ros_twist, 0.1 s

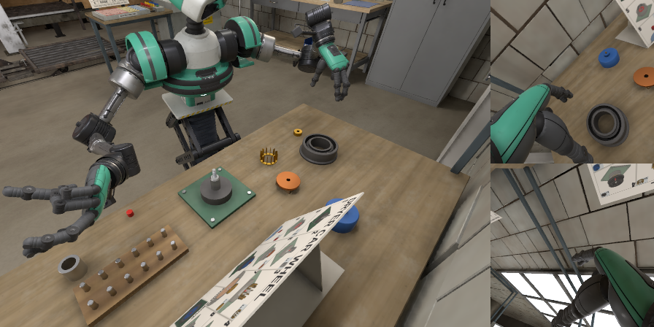R 638 -549 1178, 21 -84 50, 98 18 -10, 96, tips 15 -12 123, 24 105 124, 6 106 125, -10 40 66, -21 39 60. L 499 247 1103, 0 0 -100, -100 0 0, 96, tips 15 12 123, 24 -105 124, 6 -106 125, -10 -40 67, -21 -39 59. Base. Camera 985 -397 1471, -61 41 -68, 55 83 0

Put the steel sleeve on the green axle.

right_twist: {linear: {x: -0.217, y: -0.276, z: -0.212}, angular: {x: 1.96, y: -0.92, z: -0.97}}
right_gripper: {position: 0.096}
right_thumb: {thumb_x: 0.000, thumb_y: 0.000, thumb_z: 0.000}
right_index: {index_x: 0.000, index_y: 0.000, index_z: 0.000}
right_middle: {middle_x: 0.000, middle_y: 0.000, middle_z: 0.000}
right_ring: {ring_x: 0.000, ring_y: 0.000, ring_z: 0.000}
right_little: {little_x: 0.000, little_y: 0.000, little_z: 0.000}
left_twist: {linear: {x: 0.000, y: 0.000, z: 0.000}, angular: {x: 0.00, y: 0.00, z: 0.00}}
left_gripper: {position: 0.096}
left_thumb: {thumb_x: 0.000, thumb_y: 0.000, thumb_z: 0.000}
left_index: {index_x: 0.000, index_y: 0.000, index_z: 0.000}
left_middle: {middle_x: 0.000, middle_y: 0.000, middle_z: 0.000}
left_ring: {ring_x: 0.000, ring_y: 0.000, ring_z: 0.000}
left_little: {little_x: 0.000, little_y: 0.000, little_z: 0.000}
cmd_vel: {linear: {x: 0.000, y: 0.000}, angular: {z: 0.00}}
